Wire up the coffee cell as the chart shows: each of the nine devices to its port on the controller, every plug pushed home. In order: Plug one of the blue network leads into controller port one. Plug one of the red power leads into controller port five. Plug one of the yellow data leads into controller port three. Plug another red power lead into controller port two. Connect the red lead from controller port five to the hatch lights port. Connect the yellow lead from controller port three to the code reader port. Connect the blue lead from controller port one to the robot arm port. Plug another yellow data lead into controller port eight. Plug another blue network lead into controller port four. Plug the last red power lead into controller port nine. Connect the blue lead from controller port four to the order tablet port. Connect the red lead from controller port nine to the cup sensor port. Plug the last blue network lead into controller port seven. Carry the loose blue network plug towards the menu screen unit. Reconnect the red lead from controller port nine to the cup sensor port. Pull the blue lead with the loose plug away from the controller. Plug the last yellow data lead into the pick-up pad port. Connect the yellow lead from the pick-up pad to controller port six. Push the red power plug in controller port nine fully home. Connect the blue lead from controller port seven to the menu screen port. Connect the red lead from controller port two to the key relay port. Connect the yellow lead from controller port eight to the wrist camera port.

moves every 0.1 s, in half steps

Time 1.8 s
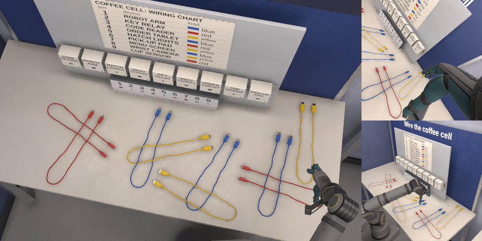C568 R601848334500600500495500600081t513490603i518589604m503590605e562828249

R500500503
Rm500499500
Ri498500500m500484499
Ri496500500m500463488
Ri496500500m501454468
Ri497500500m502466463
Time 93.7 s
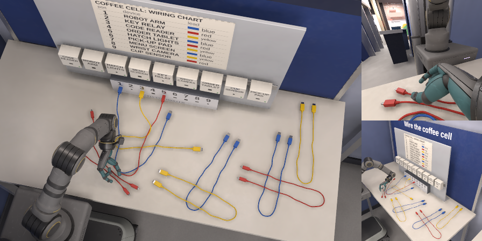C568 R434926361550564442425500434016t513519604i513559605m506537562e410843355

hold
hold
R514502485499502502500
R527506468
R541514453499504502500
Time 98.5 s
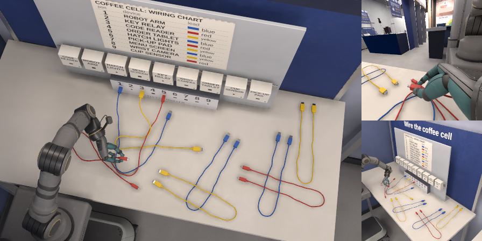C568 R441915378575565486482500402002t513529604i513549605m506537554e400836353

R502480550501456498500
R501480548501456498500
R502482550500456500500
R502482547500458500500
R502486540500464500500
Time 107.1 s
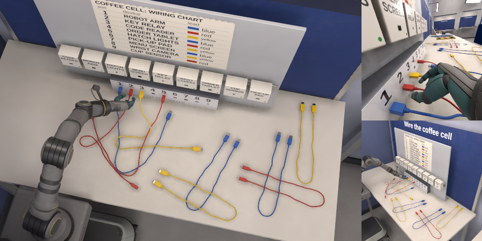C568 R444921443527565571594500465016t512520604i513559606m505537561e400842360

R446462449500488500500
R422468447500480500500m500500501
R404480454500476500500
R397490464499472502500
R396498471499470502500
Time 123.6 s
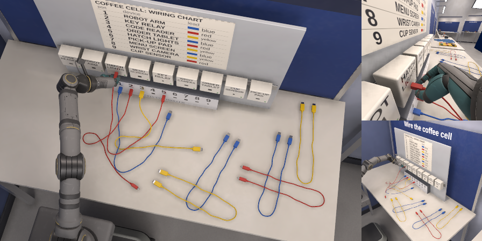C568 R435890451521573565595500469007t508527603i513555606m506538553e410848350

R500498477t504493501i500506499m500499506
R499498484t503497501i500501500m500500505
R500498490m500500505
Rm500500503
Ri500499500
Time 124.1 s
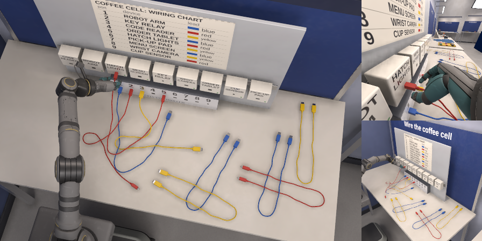C568 R434890447521573565595500469016t512520604i513560605m506537561e411844347

Ri500499500
Rm500500501
hold
R497490490
R495474474500502500500
R500468447501510498500
R518478421501524498500
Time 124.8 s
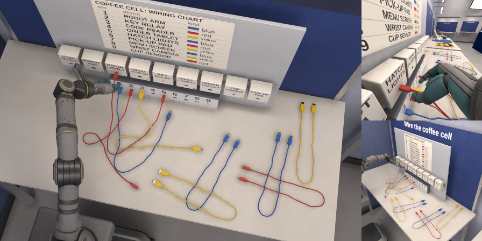C568 R434886442523573564594500466016t512520604i513559605m506537562e411841344

R538498405503538500500
R554522403503548500500
R562540406504554498500
R567550410502556497500
R567550413502554497500
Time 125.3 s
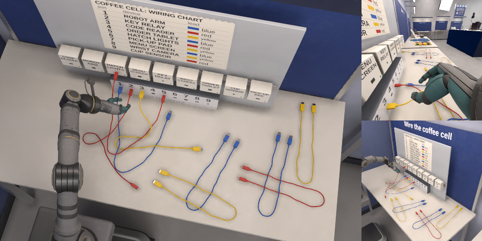C568 R446892422545571554577500436016t512520604i513559605m506537562e412835338

R566550414502554497500
R560544425502548497500
R548536441500538497500
R532522462500524497500
R516512479500514500500
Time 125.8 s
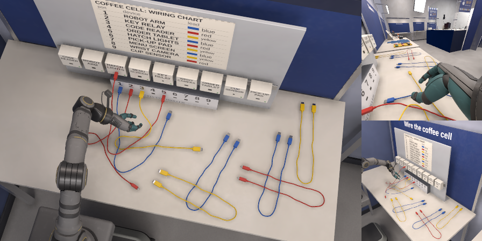C568 R457899408560569540555500417016t512520604i513559605m506537562e415837339

R507504490500506500500
hold
hold
hold
B501499500
B508495500
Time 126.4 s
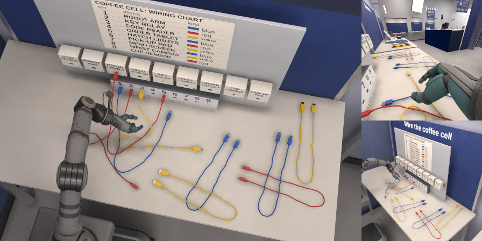C568 R458900408561569539554500416016t512520604i513559605m506537562e415837339

B520487500
B529481500
B530480500
B523485500
hold
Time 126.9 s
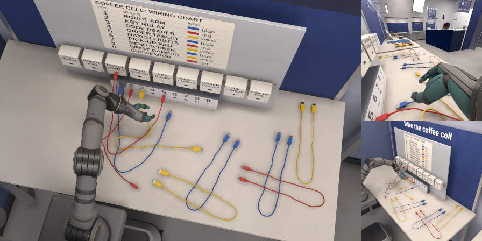C568 R470900419561569539554500416016t512520604i513559605m506537562e426837350

hold
hold
R500498500
hold
hold
hold
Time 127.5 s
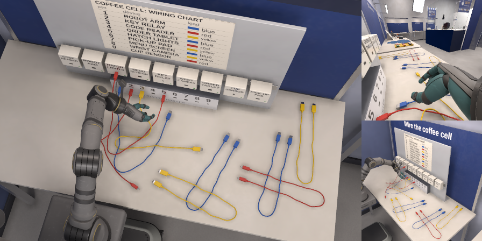C568 R469900419561569539554500416016t512520604i513559605m506537562e426837350

R517510485501512498500
R535524471501524498500
R557538453502540497500
R569548442502550497500
R578552434501556496500
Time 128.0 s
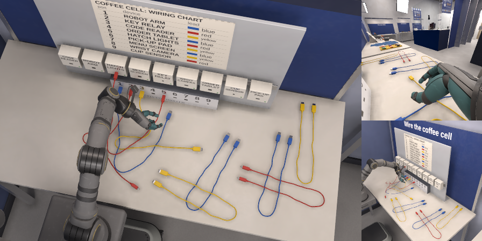C568 R478906410570567524533500406016t512520604i513559605m506537562e429840353

R581556431501558496500
R581558431499558494500
R577560436499554494500
R569562447501544496500
R556562460501532496500
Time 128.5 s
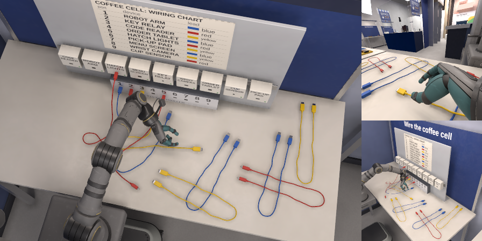C568 R495919396576565496495500400016t512520604i513559605m506537562e438852359

R538554476501518498500
R524540488
R512524497
R504510501
hold
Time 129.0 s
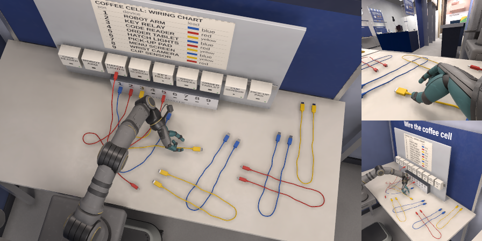C568 R499926394576564492489500401016t512520604i513559605m506537562e442858361

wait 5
R498498499
hold
hold
R500500500
hold
hold
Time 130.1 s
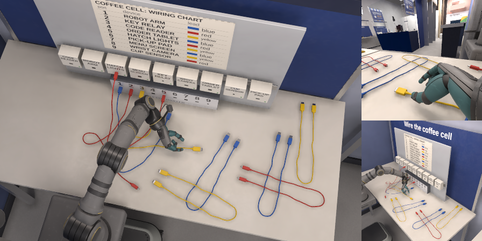C568 R499925394576564492489500401016t512520604i513559605m506537562e442858360

R520504497
R542508494500498500500
R560516494
R565524492498496499500
R553532493
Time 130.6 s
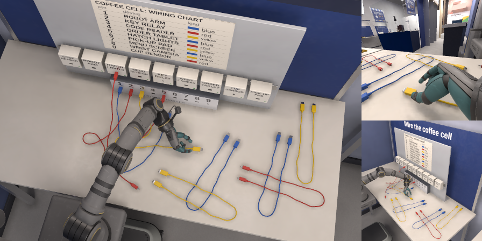C568 R508929393576564493491500400016t512520604i513559605m506537562e445862361

R539536495
R522532497
R510524500
R503514500
hold
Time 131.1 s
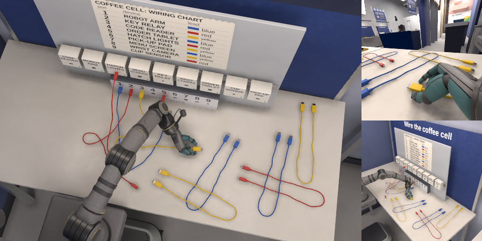C568 R512934393577564493491500400016t512520604i513559605m506537562e447868361

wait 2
Rt500502500i500497500
Rt500504500i500495500
Ri500495500
Rt500504500i500495500
Rt500503500i500495500
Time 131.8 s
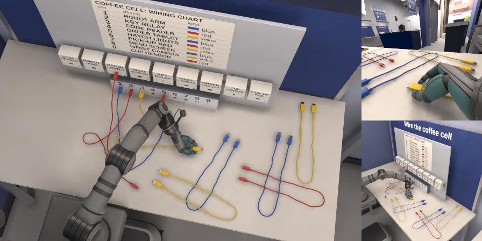C568 R512934393577564493491500400009t513523604i513554606m506537562e447868361

Rt500503500i501494500
Rt500501500i500499499
Rt500505499i501494498
Rt501511497i502489496m500500497
Rt501515495i502485495
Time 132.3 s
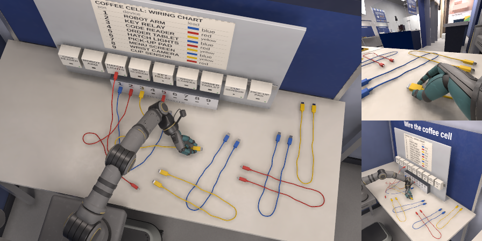C568 R512934393577564493491500400006t513525604i513550605m506537562e447868361

hold
Rt501515495i502485494m500500497
hold
Rm500500497
hold
Rm500500498
hold
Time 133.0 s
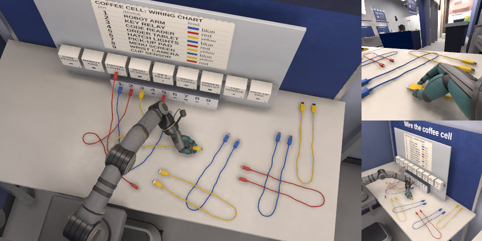C568 R512934393577564493491500400005t513526604i513550605m506537556e447868361

R494484501m500500498
R484460501502498501500
R463434502502492501500m500500498
R438420505502480501500
R418420508500468500500
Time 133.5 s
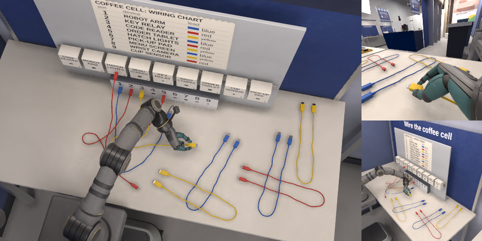C568 R505924393577564499499500400005t513526604i513550605m506537553e444858359

R408432508500460500500
R405446508499458502500
R405454508499456502500
R406456511499456502500
R407456509500454500500
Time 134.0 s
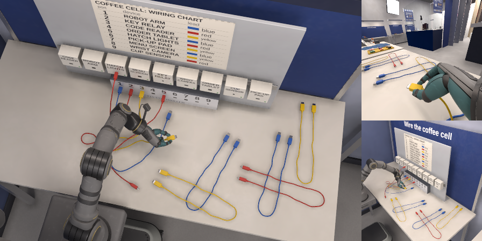C568 R485912396573565524531500405005t513526604i513550605m506537553e433838349

R409458511500456500500
R410460509500456500500
R420464509499460502500
R437470507499468502500
R461480505500480500500
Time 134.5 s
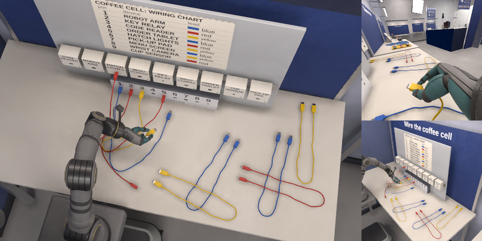C568 R467904398562565544557501418005t513526604i513550605m506537553e424828338

R479490504500490500500
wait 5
R503500500
hold
hold
B500504500
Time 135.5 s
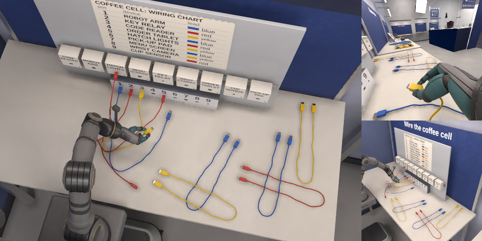C568 R465904399561565545559500419005t513526604i513550605m506537553e423827337

B500514500
B500529500
B499543500
B499553500
B499558500
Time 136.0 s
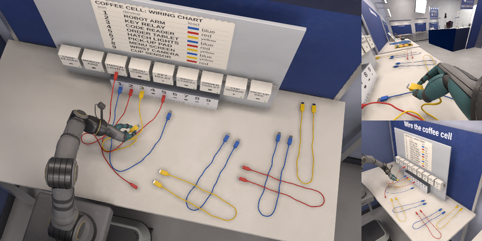C568 R449904402561565545559501419005t513526604i513550605m506537553e406827340

B500558500
B500553500
B500544500
R506500499 B499531500
B500516500
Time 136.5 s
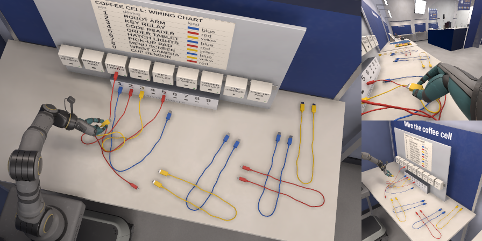C568 R423904408562564545559500419005t513526604i513550605m506537553e381827345

Rt502515495i502486495m500501499
hold
hold
hold
R485494516500490500500
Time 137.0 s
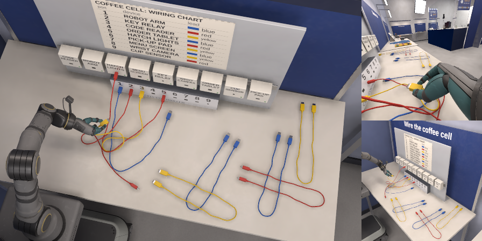C568 R423904408561565545559500419006t513526604i513550605m506538552e380827346

R468488531500480500500
R448480551500468500500
R436476564500462500500
R430472572500458500500
R426470574500456500500
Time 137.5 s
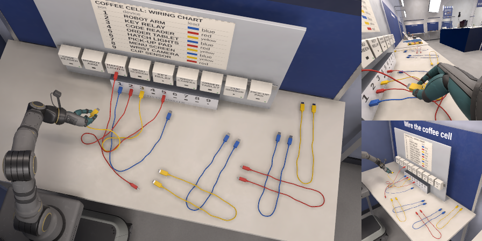C568 R412900418550565557575500434006t513526604i513550605m506538552e378826345

R426470574500454500500
R426472574501454498500
R427472575501454498500
R429472579500456500500
R439472586502458501500
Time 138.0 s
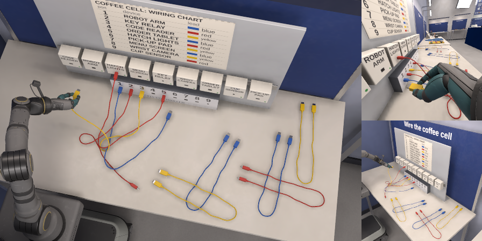C568 R395894435530564571592500462006t513526604i513550605m506538552e375826346

R452474592502464501500
R472478589502474501500
R490482578500484500500
R502488560
R508492542
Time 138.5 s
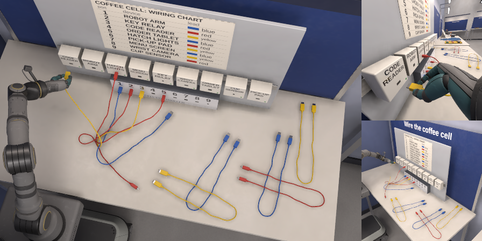C568 R388890452516565574598500479006t513526604i513550605m506538552e376831353

R507496523
R504498511
hold
hold
hold
R504498505495506496500
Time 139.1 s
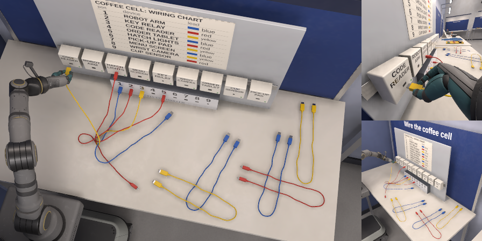C568 R389889456516564575598500479006t513526604i513550605m506538552e376832355

R504496511489510494500
R505498514
R503498515
R503498512
R503498512
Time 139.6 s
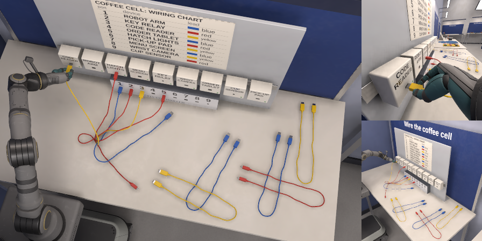C568 R390889458521568571597496475006t513526604i513550605m506538552e375835359

R503498512502504507500
R503500512504506511500
R504500511504506511500
hold
hold
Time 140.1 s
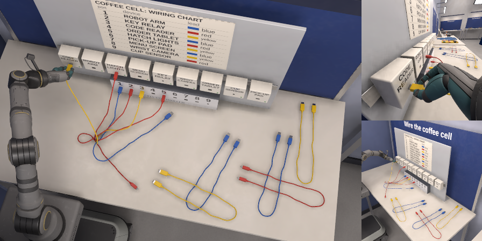C568 R390889459520567571596502472005t511527604i513551605m506538552e376836360

Rt505513496
hold
hold
hold
R500506507499504502500t504517494i503482492
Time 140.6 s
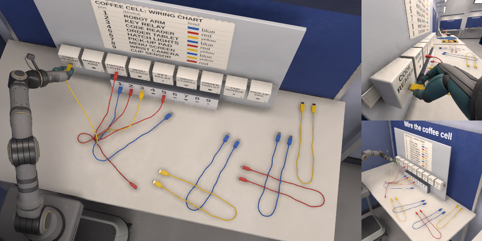C568 R390889459520567571596502472005t512527604i513551605m506538552e376836360

R498508509500506503500t505523491i505476489m500500501
R499506512500506503500t505523490i505476488
R502504514
R502502517t505523490
R505502519t505522491
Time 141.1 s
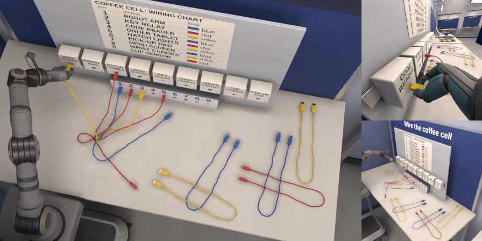C568 R390889460521568571595503469004t512528603i513551605m506538553e375838362

R504504521
R504504518
R503502512
hold
hold
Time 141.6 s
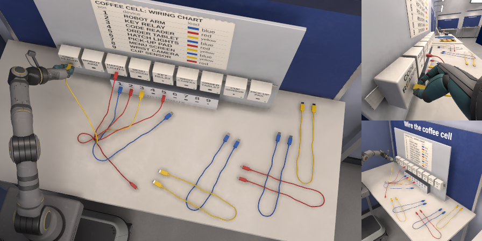C568 R390889462521568571595503469004t512528603i513551605m506538553e375839363

hold
R503504510
R502504507t505519493i504478491m500500499
R502502504t506518493i504479491
R502502504t506517494i504480492
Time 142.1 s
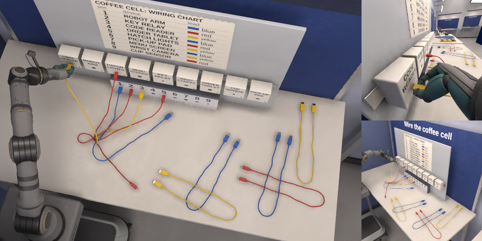C568 R390889462521567571595503469005t513528603i513551605m506538552e375839363

Rt505516494
Ri503481492
hold
hold
R502500501
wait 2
Rt503515495i503481493
R502500501
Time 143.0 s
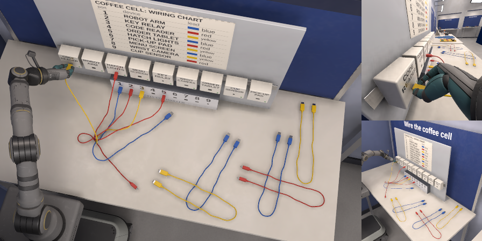C568 R390889461521567571595503469005t513527604i513551605m506538552e375839362

hold
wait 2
Rt503515495i503483493
Rt501507498i501492498
Rt500499500i500501500
hold
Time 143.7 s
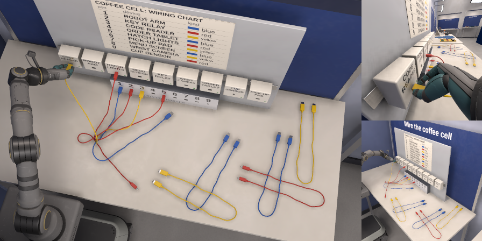C568 R390889461521567571595503469007t513526604i513552606m506538552e375838362

Rt501498500i500501500
Rt501498500i500501500
Rt500496500i500503500
Ri500506499m500499504
Ri500504499m500499503
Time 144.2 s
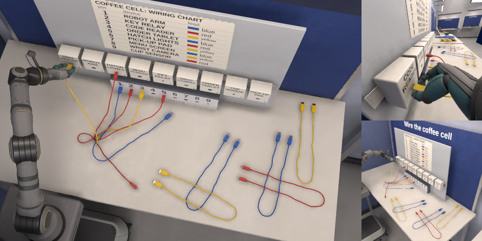C568 R390889462521567571595503469012t513522604i513556606m506538553e375839362

Rm499498506
Rm499499506
R501502496501496498500t499499501m500500505
R502506491504488495500m500500502
R501508488506484495500m500500502
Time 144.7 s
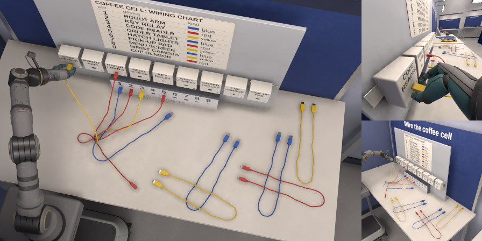C568 R390890461520567572596502471015t513520605i513559605m505536561e376838361

R501506486506484495500m500500502
R500504490504490495500
hold
hold
R501500498
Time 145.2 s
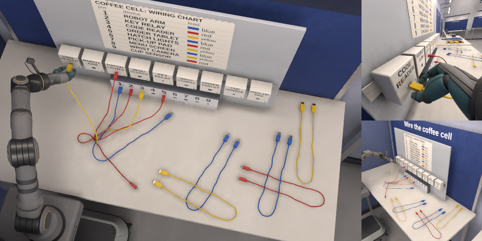C568 R390891460517564575598500478015t512520605i513559605m505536562e376835358

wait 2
R501498498t500505500i500497501
R500498497t500506500
Rt500506500i500495500
Rt500506500i500493500
Rt500506500i500493500
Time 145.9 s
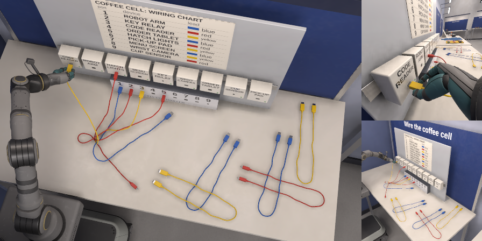C568 R389890459517564575598500478006t513527605i513554606m505536562e376835358

Rt500502499i500497499
Rt501508497i502491497m500500499
Rt502515494i503485494m500500497
Rt502519493i503481493
Rm500500497
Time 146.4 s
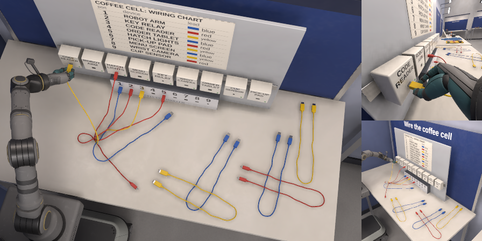C568 R390890459517564575598500478003t513528604i513552606m505536560e376835358

Rm500500497
R500496500
Rm500500497
hold
hold
